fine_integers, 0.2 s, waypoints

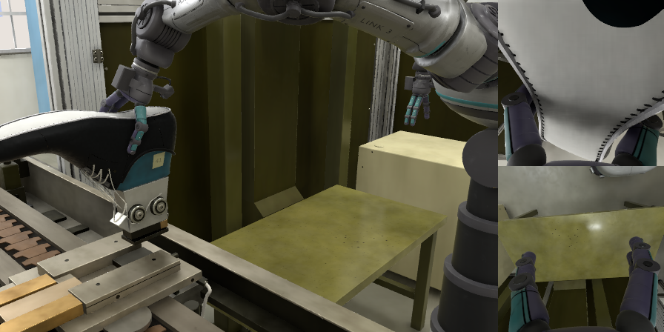R 277 -300 433, 0 0 -100, 0 100 0, 83, tips 0 -50 96, 8 49 97, -8 49 97. L 404 460 509, 27 35 -90, -96 1 -28, 63, tips 0 41 95, 8 -32 97, -8 -34 97. Camera -187 807 676, 65 -69 -31, -73 -68 0
27746,-29965,43347,-1,-31404,13,8320,0,-4983,9610,760,4899,9687,-760,4899,9687,40447,46003,50923,-19334,18585,712,6275,0,4098,9545,760,-3197,9692,-760,-3417,9669

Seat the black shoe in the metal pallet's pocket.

27681,-30027,43363,-1,-31414,1,8320,0,-4982,9610,760,4898,9687,-760,4898,9687,40318,49999,51174,-19322,18569,722,4821,0,-718,8011,760,606,8383,-760,569,8360
